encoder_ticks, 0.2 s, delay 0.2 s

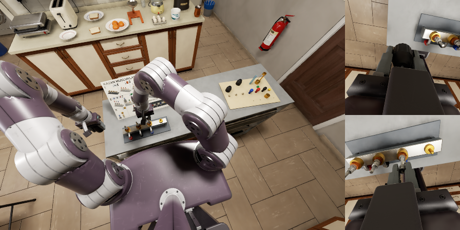R joints -35 33 35 87 0 26 34, 388 39 991, 0 0 -100, 1 -100 0, 15. L joints 21 25 21 114 1 21 -21, 372 309 1046, 0 0 -100, 1 -100 0, 42. Torso joints 858. Base. Camera 4 -15 1714, 45 -13 -89, -27 -96 0
1653,2423,2441,3032,2051,2340,2434,15,2288,2328,2287,3342,2056,2282,1805,42,858,0,0,2048

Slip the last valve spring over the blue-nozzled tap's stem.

1653,2440,2445,3022,2051,2328,2434,12,2288,2328,2287,3342,2056,2282,1805,39,858,0,0,2048
